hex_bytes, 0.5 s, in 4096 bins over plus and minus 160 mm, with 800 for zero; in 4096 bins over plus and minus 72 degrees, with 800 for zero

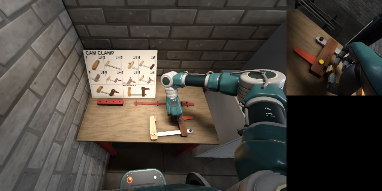R 183 631 299, 11 99 -2, 15 -3 -99, 12, tips 18 28 107, 18 64 108, 7 45 62, -10 43 56, -22 42 51. Base. Head -5 55. Camera 675, 0 82 57, 100 0 0

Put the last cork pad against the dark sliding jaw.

84581982A84A7A987FFFF800800800800800800800800800800800800800800800800800800800800
